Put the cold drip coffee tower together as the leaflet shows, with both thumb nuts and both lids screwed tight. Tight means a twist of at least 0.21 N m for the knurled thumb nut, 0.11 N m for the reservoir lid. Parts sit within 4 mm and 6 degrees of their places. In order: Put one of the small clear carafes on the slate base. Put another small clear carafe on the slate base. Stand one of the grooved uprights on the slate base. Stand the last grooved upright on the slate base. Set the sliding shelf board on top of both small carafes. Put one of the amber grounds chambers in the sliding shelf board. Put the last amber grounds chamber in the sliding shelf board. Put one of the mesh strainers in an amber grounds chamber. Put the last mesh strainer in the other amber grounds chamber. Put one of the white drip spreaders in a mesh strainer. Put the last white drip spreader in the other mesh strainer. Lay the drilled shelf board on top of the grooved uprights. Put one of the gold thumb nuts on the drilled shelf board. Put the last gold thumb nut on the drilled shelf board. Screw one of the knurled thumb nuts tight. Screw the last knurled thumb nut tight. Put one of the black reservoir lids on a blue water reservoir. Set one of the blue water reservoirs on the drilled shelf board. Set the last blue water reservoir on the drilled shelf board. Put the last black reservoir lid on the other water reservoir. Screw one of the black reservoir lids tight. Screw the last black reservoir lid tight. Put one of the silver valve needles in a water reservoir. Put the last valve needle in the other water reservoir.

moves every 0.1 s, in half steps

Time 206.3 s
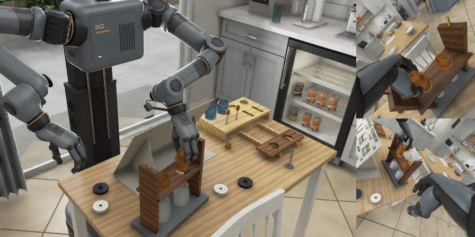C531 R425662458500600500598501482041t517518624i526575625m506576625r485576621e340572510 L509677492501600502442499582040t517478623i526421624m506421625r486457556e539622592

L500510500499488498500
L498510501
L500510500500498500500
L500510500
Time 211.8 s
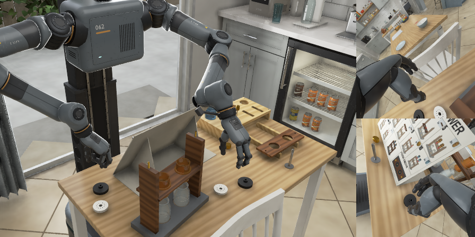C531 R430705518476597508596525489037t517520624i526574625m506574624r487540567e354595491 L552679492500600501439499579065t516494624i527412625m506412625r487460566e545618601

R516506594497490492500 L569516565
R524506593499490490500 L569516565500496500500
R532502591499490490500 L571516562
R537498582499488490500 L569514563500496500500
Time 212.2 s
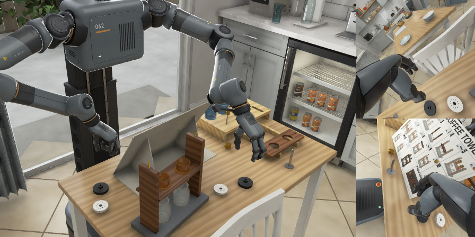C531 R435706538482598504598518496037t517520624i526574625m506574624r487540567e358608490 L567682506500600500437500578065t516494624i527412625m506412625r487460566e548616614

R542496572499488490500 L567516563
R544494565499490490500e542562498 L567516563500496500500e508484546
R544492559499490490500 L569518565
R541492551499490490500 L570518567500496500500
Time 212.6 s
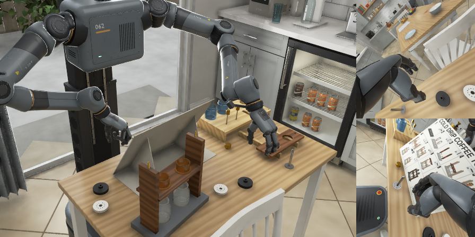C531 R445705553489599502599511504037t517520624i526574625m506574624r487540567e367622490 L581686520500600500435500576065t516494624i527412625m506412625r487460566e549613624

R539492546499492490500 L567518565
R535494541499492492500e538538506 L568516561500496500500
R533494535499494492500 L570520560
R530494530500494494500 L569522558500496500500
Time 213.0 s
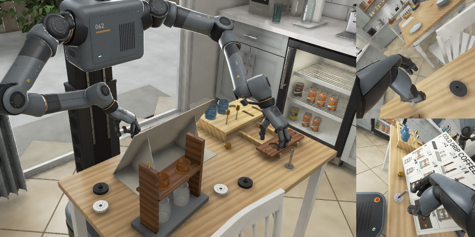C531 R453704562496600501599504509037t517520624i526574625m506574624r487540567e375631492 L596690533500600500433500574065t516494624i527412625m506412625r487460566e549611631

R524496526500496494500 L568522555502496499500
R520498521501496496500 L564524550502496499500e502496499
R515498518499496496500 L562524544500496500500
R510498511 L558524537500496500500
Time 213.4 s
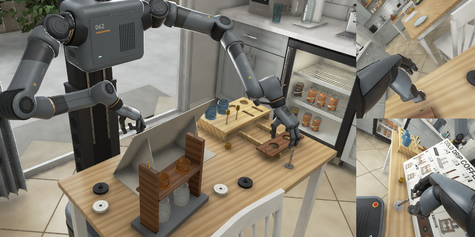C531 R458703566499600500599501513037t517520624i526574625m506574624r487540567e379636493 L610695544499600501431499572065t516494624i527412625m506412625r487460566e549611631

R507498508 L553524530499496498500
R503500503e508498497 L547522524499496498500
L540518524
L532512518500498500500
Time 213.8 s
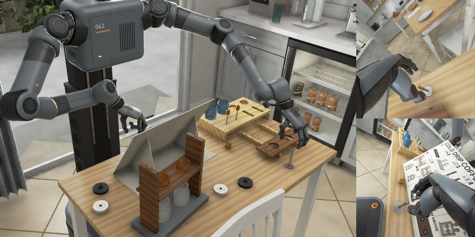C531 R459703567499600500599501513037t517520624i526574625m506574624r487540567e381636493 L621700550500600500429500571065t516494624i527412625m506412625r487460566e549613627

R498500501502500499500 L524510515
L516508509500498500500
L513504508
hold
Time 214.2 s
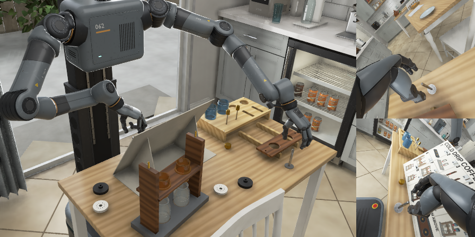C531 R459703567500600500599500513037t517520624i526574625m506574624r487540567e381636493 L625702553499600500428499570065t516494624i527412625m506412625r487460566e549615625

hold
hold
R500504500t500502500i500499500m500499500 L500506500i500502500m500501499
R498510501t500503500 L500512500t500494500i499507500m500507499
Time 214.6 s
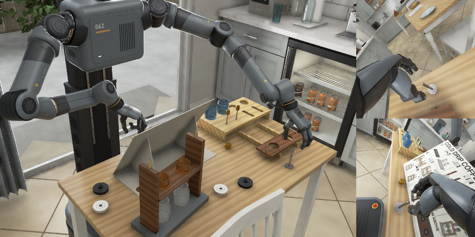C531 R459704567500600500599500513036t517521624i526573625m506573624r487540567e381636493 L625703553499600500429499570064t516494624i527414625m506413625r487460566e549615624

R499518503t500510498i500496499m500496499r500500498 L502520499t500489500i499512500m500512500
R498524505t500502500i500499500m500499500r500500499 L503526501t500489500i499512500m500512500
R499528504t500507499i500497500m500497500r500500499 L503532501t500490500i499510500m500511500
R499528504t500496501i500499501m500499501r500500501 L503532501t500492500i500505500m500505500
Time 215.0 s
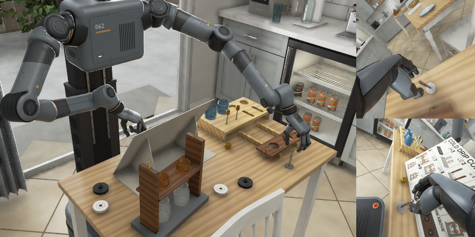C531 R458709568499600500599500513027t517527623i526571624m506571624r487540566e380638495 L626709553499600500429499570037t517481624i526428625m506428625r487460566e548618621

R501526502i500499500 L500528500t500497500i500503500m500503500
R500522500 L500522500t500497500
R499514498 L501516502t500498499i500503499m500503499
R499510498 L500512500t500499500i500501500m500501500
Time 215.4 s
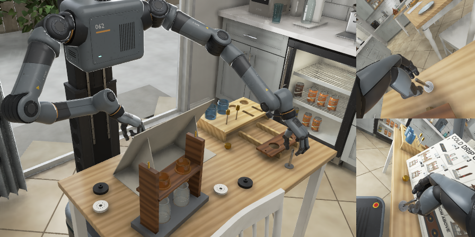C531 R458713568499600500599500513031t517523624i526570624m506570625r487540567e380640497 L626713553499600500428499570030t517477623i526430624m506430624r487460566e546622617

L500506500
hold
Li500499500
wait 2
Rt500506500i500496500m500494500 Lt500494500i500504500m500505500
hold
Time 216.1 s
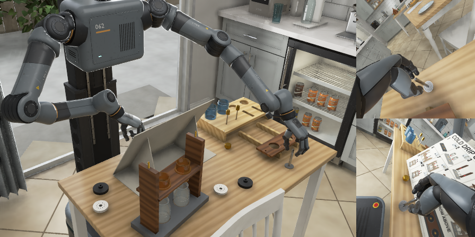C531 R458713568500600501599500513029t517524624i526570624m506569625r487540567e380640497 L626714553499600500428499570029t517477624i526430624m506431625r487460566e546623617

Rt500506499i500496500m500494499 Lt500494500i500504500m500505500
Rt500505499i500496500m500494499 Lt500495500i500504500m500505500
Rt500504500i500496500m500495500 Lt500495500i500504500m500505500
Ri500496500m500495500 Lt500495500i500504500m500505500
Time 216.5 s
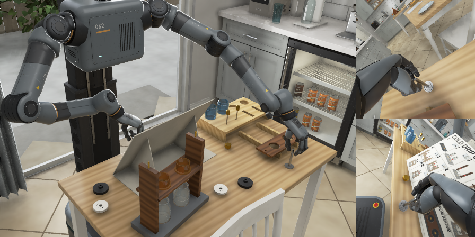C531 R458713568500600501599500513015t517531623i525564625m506561624r487540567e380640497 L626714553499600500428499570016t517469624i525436625m506438625r487460566e546623617

Rt500503500i500496500m500495500 Lt500495500i500505500m500505500
Rt500504500i500495500m500495500 Lt500495500i500505500m500505500
Rt500504500i500495500m500495500 Lt500495500i500505500m500505500
Rt500504500i500495500m500495500 Lt500495500i500505500m500505500
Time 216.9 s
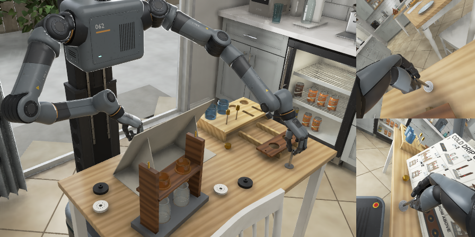C531 R458713568500600501599500513006t517535624i525559625m506555625r487540567e380640497 L626714553499600500428499570005t517464624i525441625m506444625r487460566e546623617

Ri500495500m500499500 Lt500499500i500501500m500503500
Rt500499500i500495500 Lt501495498i500502499m500501499
Rt500502499i500499499m500498499 Lt502490496i500504498m500502498r500500497
Rt500507498i500498499m500495498r500500499 Lt502488495i500506497m500503497
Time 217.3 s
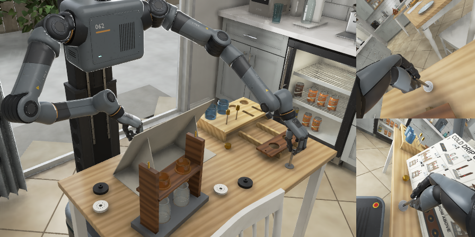C531 R458713568500600501599500513003t517535624i524555625m506554625r487540567e380640497 L626714553499600500428499570001t517461623i525441625m506447624r487459566e546623617

Rt501510497i500498499m500494498r500500497 Lt501490496r500500497
Ri500497499m500495498 Lt502491497i499508497m500502499r500500497
Rr500500497 Lt502492498r500500497
Ri500496498r500500497 Li499509498r500500497
